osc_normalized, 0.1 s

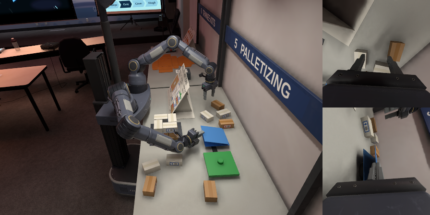R 565 -235 75, 64 75 -18, 22 4 97, 1. L 612 106 132, 0 0 -100, 75 66 0, 66. Base. Camera 530 -1178 919, -18 80 -57, 98 17 -7

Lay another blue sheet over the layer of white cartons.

[-0.008, 0.000, 0.024, 0.001, 0.002, 0.007, 1.00, 0.000, 0.000, 0.000, 0.000, 0.000, 0.000, -0.20, 0.000, 0.000, 0.000]
